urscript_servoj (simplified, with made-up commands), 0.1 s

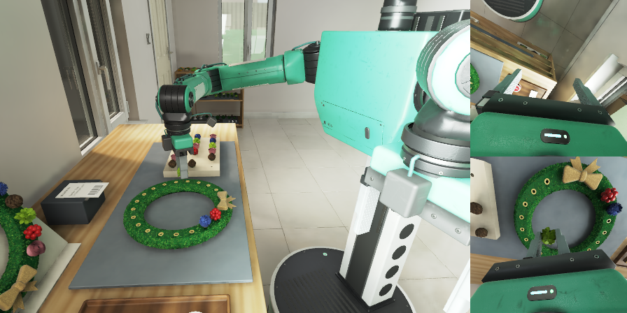R joints 77 35 -81 101 79 -93 61, 580 -136 118, 0 0 -100, -6 100 0, 28. L joints 85 82 -71 127 -82 101 -135, 417 402 252, 0 0 -100, 0 100 0, 110. Torso joints 606. Base. Camera 677 544 485, -32 -84 -43, -94 35 1
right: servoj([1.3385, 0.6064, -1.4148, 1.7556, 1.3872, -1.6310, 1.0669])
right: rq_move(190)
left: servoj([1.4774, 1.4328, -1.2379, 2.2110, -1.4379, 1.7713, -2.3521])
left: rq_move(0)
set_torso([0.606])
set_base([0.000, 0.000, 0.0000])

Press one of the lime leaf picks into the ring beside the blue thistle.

right: servoj([1.3415, 0.4884, -1.4145, 1.6940, 1.3744, -1.6417, 1.1198])
right: rq_move(255)
left: servoj([1.4792, 1.4327, -1.2364, 2.2105, -1.4356, 1.7729, -2.3520])
